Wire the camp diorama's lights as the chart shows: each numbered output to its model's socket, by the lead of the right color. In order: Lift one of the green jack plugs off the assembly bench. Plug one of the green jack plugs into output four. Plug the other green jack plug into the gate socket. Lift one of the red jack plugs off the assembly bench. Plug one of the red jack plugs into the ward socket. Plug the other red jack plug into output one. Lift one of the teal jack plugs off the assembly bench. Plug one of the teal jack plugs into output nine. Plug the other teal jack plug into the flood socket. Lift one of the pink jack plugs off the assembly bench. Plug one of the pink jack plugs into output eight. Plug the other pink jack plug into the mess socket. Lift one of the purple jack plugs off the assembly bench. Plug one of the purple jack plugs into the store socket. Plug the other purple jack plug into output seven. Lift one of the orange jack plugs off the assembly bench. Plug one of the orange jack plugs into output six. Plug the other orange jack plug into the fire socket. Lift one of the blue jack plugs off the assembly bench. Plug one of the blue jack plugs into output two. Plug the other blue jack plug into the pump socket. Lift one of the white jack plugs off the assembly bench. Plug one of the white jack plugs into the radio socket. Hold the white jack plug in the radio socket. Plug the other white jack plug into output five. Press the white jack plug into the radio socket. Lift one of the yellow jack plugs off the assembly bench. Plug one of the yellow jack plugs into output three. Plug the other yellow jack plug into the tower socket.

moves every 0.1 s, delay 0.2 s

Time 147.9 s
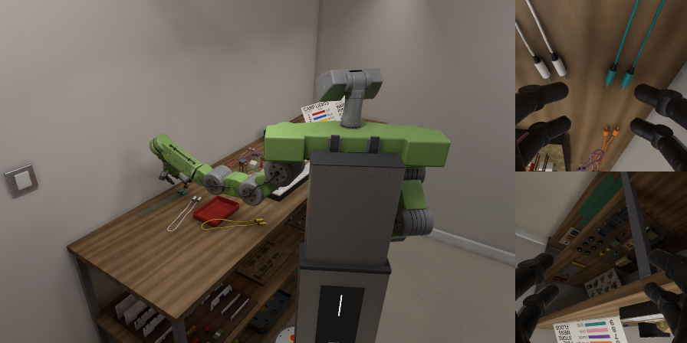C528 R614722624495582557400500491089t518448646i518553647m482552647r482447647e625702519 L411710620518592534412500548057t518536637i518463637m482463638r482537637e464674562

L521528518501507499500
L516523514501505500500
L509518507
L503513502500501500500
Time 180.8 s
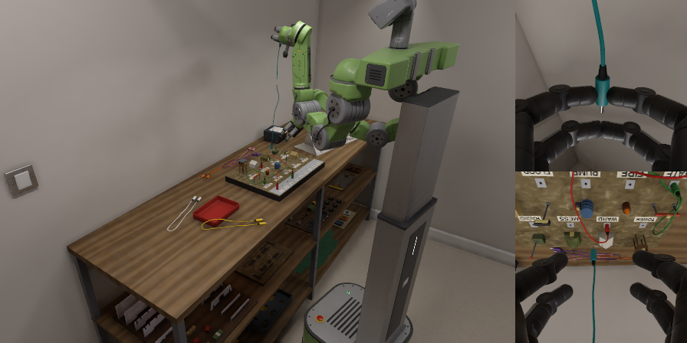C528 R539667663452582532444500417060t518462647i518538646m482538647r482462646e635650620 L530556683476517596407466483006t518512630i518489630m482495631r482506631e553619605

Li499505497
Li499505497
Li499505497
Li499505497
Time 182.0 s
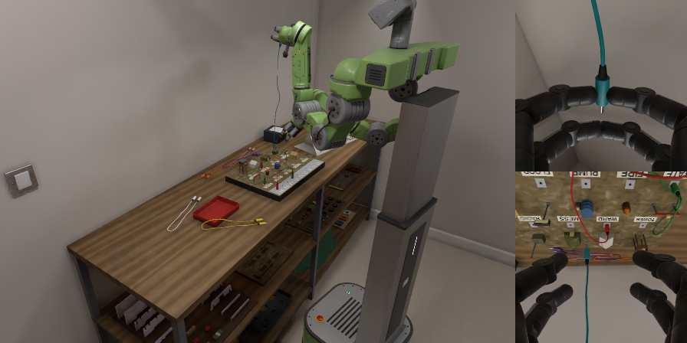C528 R539667663452582532444500417060t518462647i518538646m482538647r482462646e635650620 L530556683476517596407466483006t518512630i518489630m482495631r482506631e553619605

Li499505497
Li499505497
Li499505497
Li499505497
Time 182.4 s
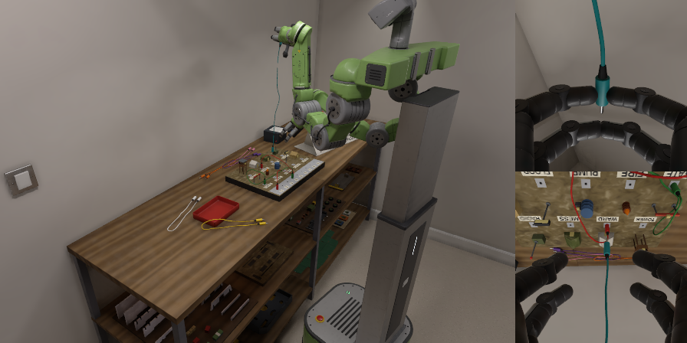C528 R539667663452582532444500417060t518462647i518538646m482538647r482462646e635650620 L530556683476517596407466483006t518512630i518489630m482495631r482506631e553619605

Li499505497
Li499505497
Li499505497
Li499505498
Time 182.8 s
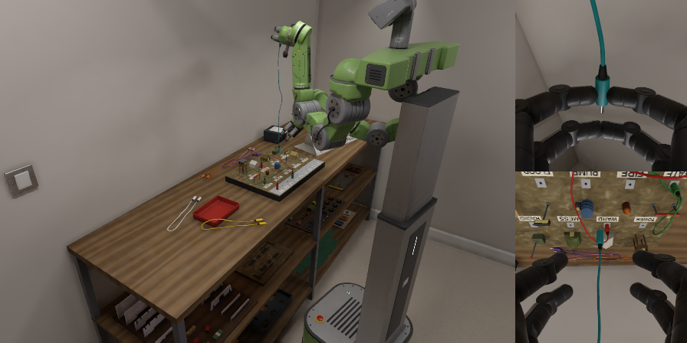C528 R539667663452582532444500417060t518462647i518538646m482538647r482462646e635650620 L530556683476517596407466483006t518512630i518489630m482495631r482506631e553619605

Li499505498
Li499505497
Li499506497
Li499506497
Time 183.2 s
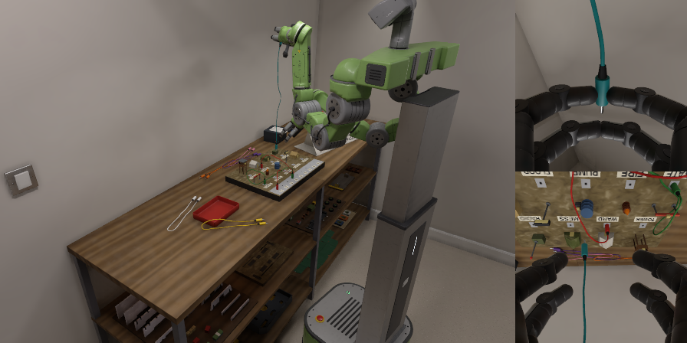C528 R539667663452582532444500417060t518462647i518538646m482538647r482462646e635650620 L530556683476517596407466483006t518512630i518489630m482495631r482506631e553619605

Li499505497
Li499505497
Li499505497
Li499505497
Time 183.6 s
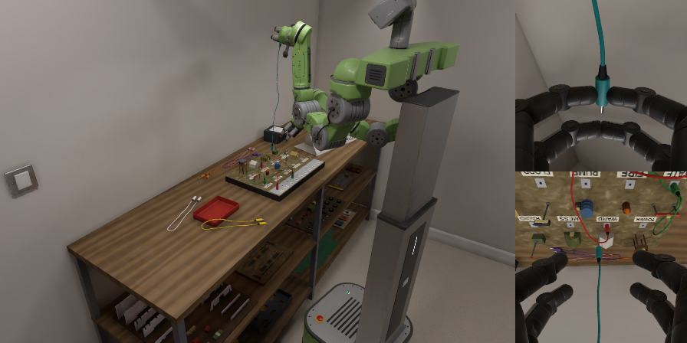C528 R539667663452582532444500417060t518462647i518538646m482538647r482462646e635650620 L530556683476517596407466483006t518512630i518489630m482495631r482506631e553619605

Li499505497
Li499505497
Li499505497
Li499505497
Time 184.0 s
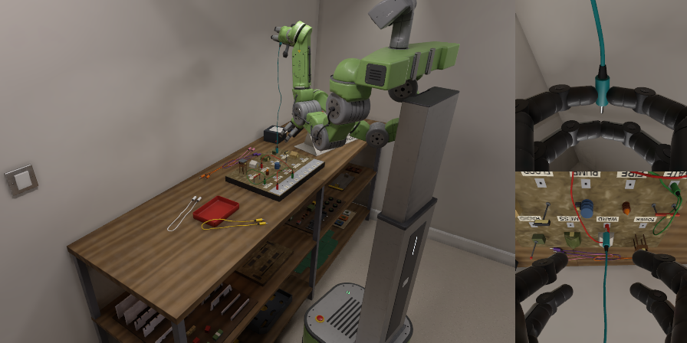C528 R539667663452582532444500417060t518462647i518538646m482538647r482462646e635650620 L530556683476517596407466483006t518512630i518489630m482495631r482506631e553619605

Li499505497
Li499505497
Li499505497
Li499505497
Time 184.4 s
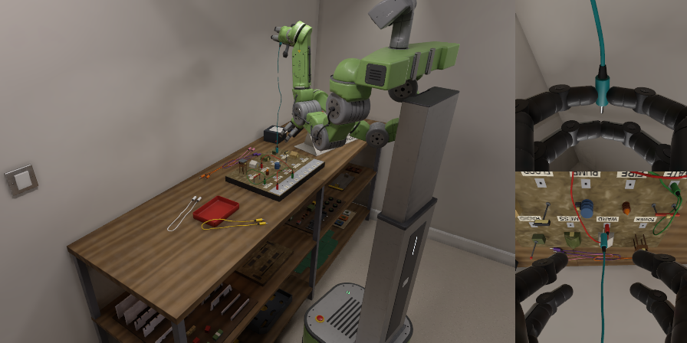C528 R539667663452582532444500417060t518462647i518538646m482538647r482462646e635650620 L530556683476517596407466483006t518512630i518489630m482495631r482506631e553619605

Li499505497
Li499505497
Li499505497
Li499505497
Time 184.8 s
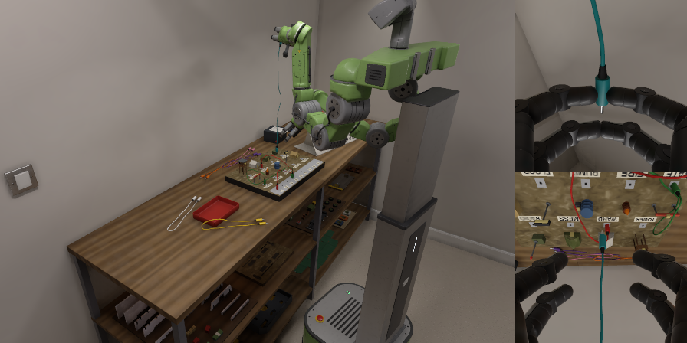C528 R539667663452582532444500417060t518462647i518538646m482538647r482462646e635650620 L530556683476517596407466483006t518512630i518489630m482495631r482506631e553619605

Li499505497
Li499505497
Li499505497
Li499505497
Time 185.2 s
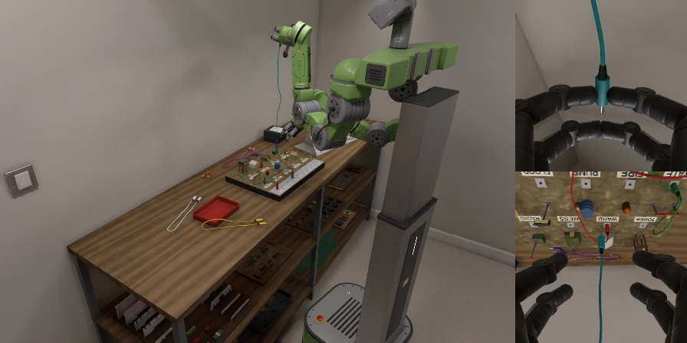C528 R539667663452582532444500417060t518462647i518538646m482538647r482462646e635650620 L530556683476517596407466483006t518512630i518489630m482495631r482506631e553619605

Li499505497
Li499505497
Li499505497
Li499505497
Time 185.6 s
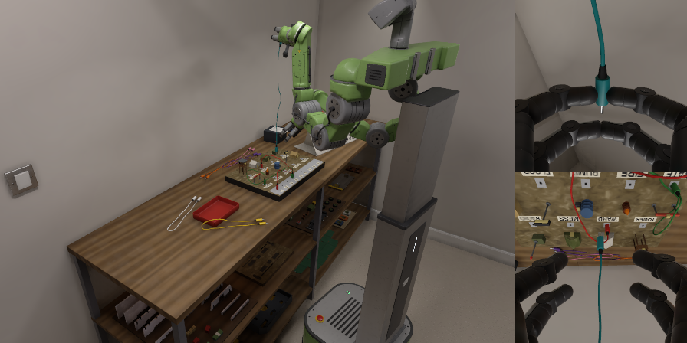C528 R539667663452582532444500417060t518462647i518538646m482538647r482462646e635650620 L530556683476517596407466483006t518512630i518489630m482495631r482506631e553619605

Li499505497
Li499505497
Li499505497
Li499505497
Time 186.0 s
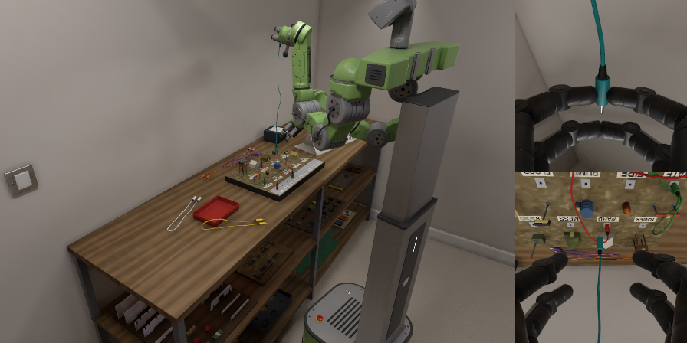C528 R539667663452582532444500417060t518462647i518538646m482538647r482462646e635650620 L530556683476517596407466483006t518512630i518489630m482495631r482506631e553619605

Li499505497
Li499505497
R497503502t500506500i500495500m500494500r500505500 Li499505497
R490511507501500502500t500511500i500489500m500489500r500511500 Li499505498
R486516510502500503500t500512500i500488500m500488500r500512500 Li499505498
R485517511t500511500i500488500m500489500r500512500 Li499505497
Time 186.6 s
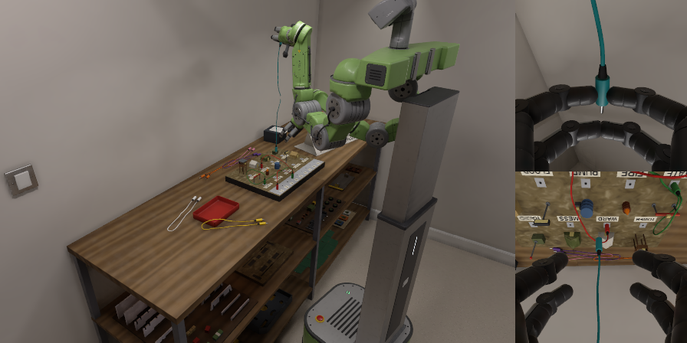C528 R539668664452582532444500417058t518463647i518537646m482537647r482463646e634650620 L530556683476517596407466483006t518512630i518489630m482495631r482506631e553619605

R485517511502500503500t500503499i500495499m500495499r500505499 Li499505497
R485517510502500503500t500501500i500499500m500498500r500501500 Li498505497
R485517510502500503500t500501500i500499500m500498500r500501500 Li498505497
R485517511502500503500t500505499i500494499m500493498r500506499 Li498505497
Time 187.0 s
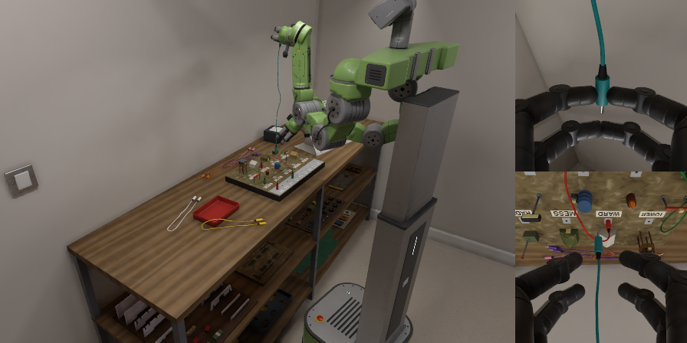C528 R532675669450579534444500417032t518476646i518524646m482524647r482476646e631653622 L530556684476517596407466483006t518512630i518489630m482495631r482506631e553619605

R488513508t500501500i500499500m500498500r500501500 Li498505497
R494505503501500502500t500501500i500498500m500497500r500502500 Li498505497
Rt500504500i500494499m500494499r500506499 Li498505497
Rt501500500i500499500m500499500r500501500 Li498505497
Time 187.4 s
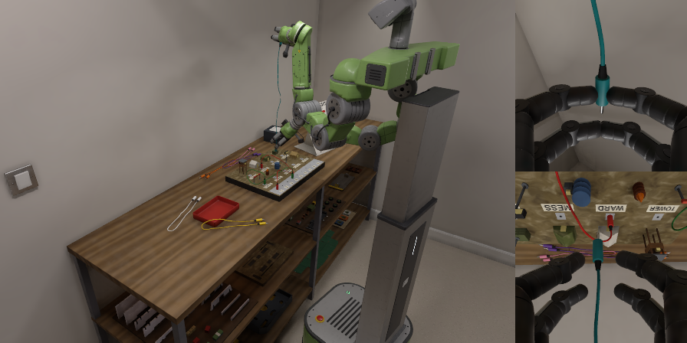C528 R526682673447577535444500417027t518478646i518521646m482520646r482479646e628655624 L530556683476517596407466483006t518512630i518489630m482495631r482506631e553619605

Rt500500501i500501501m500503501r500499501 Li498505497
R500499501m500505501 Li498505497
R498500503 Li498505497
R496500504r500499500 Li498505497
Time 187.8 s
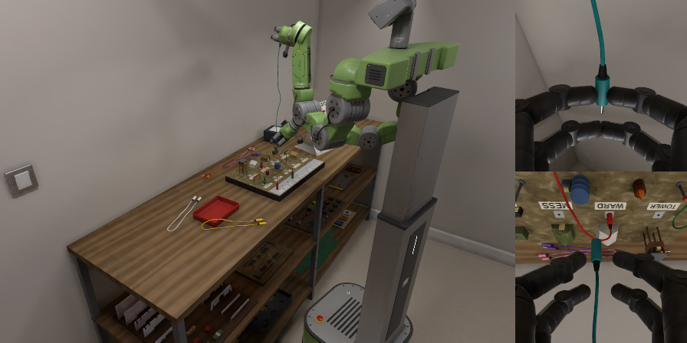C528 R525683673446576536444500417025t519479646i518520646m482519646r482480646e628655624 L530556683476517596407466483006t518512630i518489630m482495631r482506631e553619605

R496499505 Li498505497
R497498504 Li498505497
Li498505497
Li498505497
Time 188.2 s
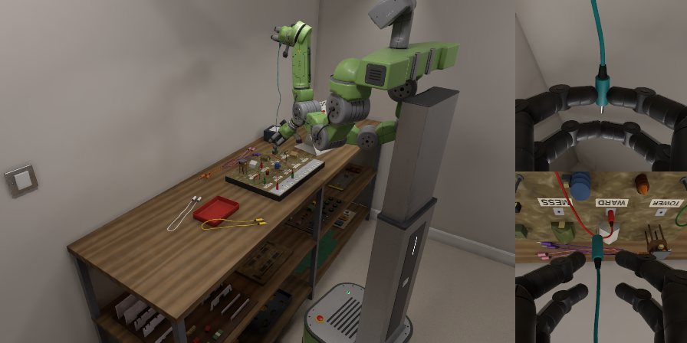C528 R524683675446576536444500417027t518478647i518521647m482522647r482478647e626655625 L530556684476517596407466483006t518512630i518489630m482495631r482506631e553619605

Li498505497
Li498505497
R500499500 Li498505497
R498498502 Li498505497
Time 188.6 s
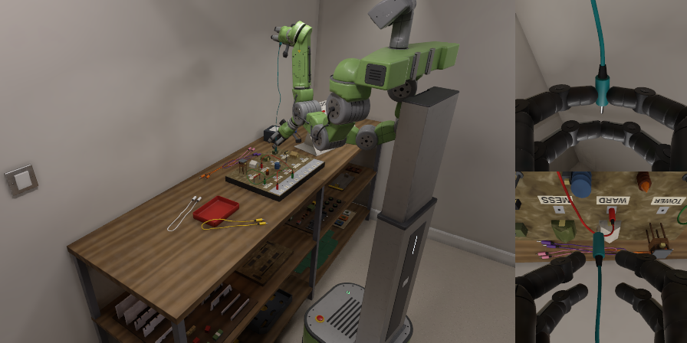C528 R523683676446576536444500417027t518478647i518521647m482522647r482478647e626655625 L530556683476517596407466483006t518512630i518489630m482495631r482506631e553619605

R498498502 Li498505497
Li498505497
Li498505497
Li498505497
